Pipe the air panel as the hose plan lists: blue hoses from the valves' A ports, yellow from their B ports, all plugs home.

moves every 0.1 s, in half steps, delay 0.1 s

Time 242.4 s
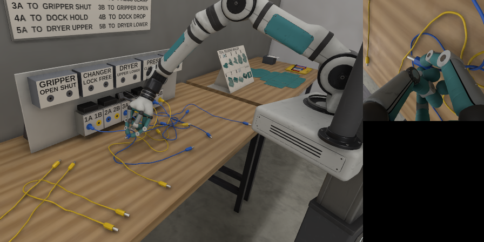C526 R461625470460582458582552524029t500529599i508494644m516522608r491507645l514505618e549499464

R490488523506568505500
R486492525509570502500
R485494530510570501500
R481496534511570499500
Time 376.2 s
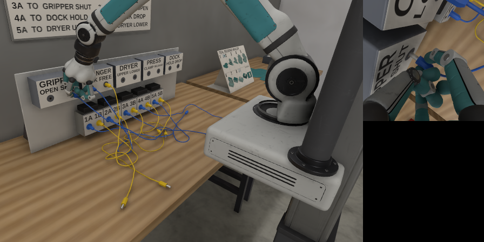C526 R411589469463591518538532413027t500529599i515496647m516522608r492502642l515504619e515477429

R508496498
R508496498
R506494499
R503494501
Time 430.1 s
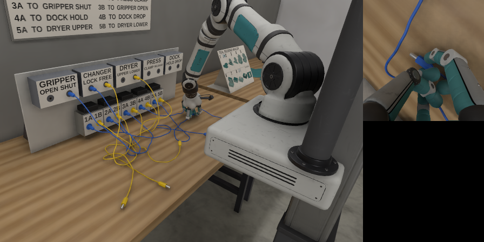C526 R530643568519586547419541457031t500529599i513496647m516522608r492511647l515504619e542506483

Ri487507491r510491492
Rr511493493
hold
Ri489508492
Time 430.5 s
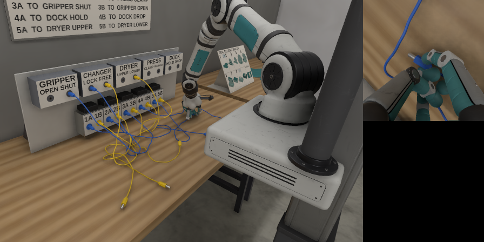C526 R530643568519586547419541457030t500528599i511494646m516522608r491509646l515504619e542506483

hold
hold
hold
Ri482508487r512486488
Rr513485487
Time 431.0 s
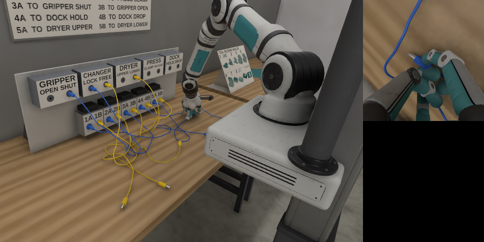C526 R530643568519586547419541457030t500529599i511494646m516522608r491509646l515504619e542506483

hold
Rr514487488
hold
hold
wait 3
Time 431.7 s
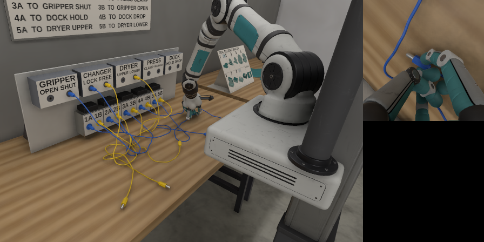C526 R530643568519586546419541457030t500529599i510493645m516522608r490507646l515504619e542507483

R502496499
R502494499
R502492499
R502488499
R502468499
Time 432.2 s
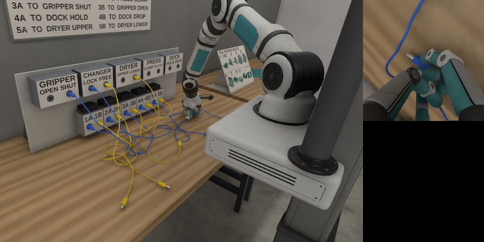C526 R530642568519586546419541457029t500528599i510493645m516522608r490507646l515504619e542506483

R501442497
R497424488500494500500
R498424480502490499500
R498452485
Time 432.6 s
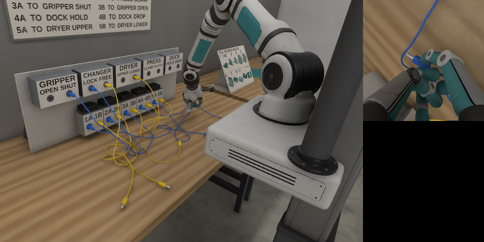C526 R530627566517586548421541454030t500529599i509493645m516522608r490507646l515504619e544494477

R499484494
R500498500
hold
hold
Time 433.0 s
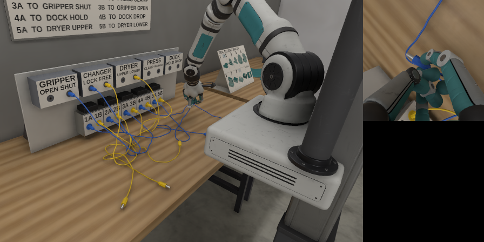C526 R529626565517586548422542454030t500529599i509493645m516522608r490507646l515504619e544492476

R496474474498492497500
R490450448494484494500
R485442425493478492500
R481450411492474491500
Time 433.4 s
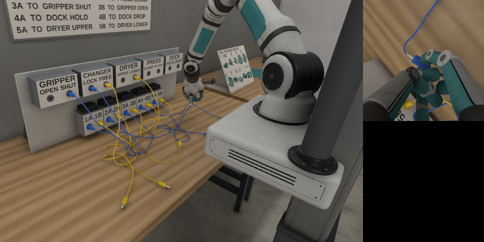C526 R527617556515587547429543445030t500529599i509493645m516522608r490507646l515504619e545483469

R478452406491470489500
R474454406491466489500
R466454408492462491500
R458454411494460490500
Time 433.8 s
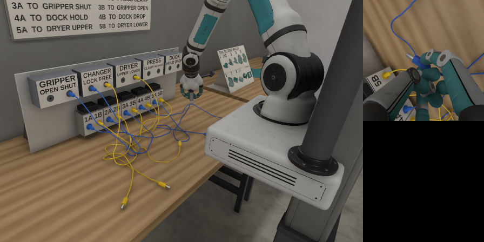C526 R521607536510588546449544426030t500529599i509493645m516522608r490507646l515504619e545470455

R446456418497458490500
R435460427498456492500
R425462438500456493500
R419464446503456493500
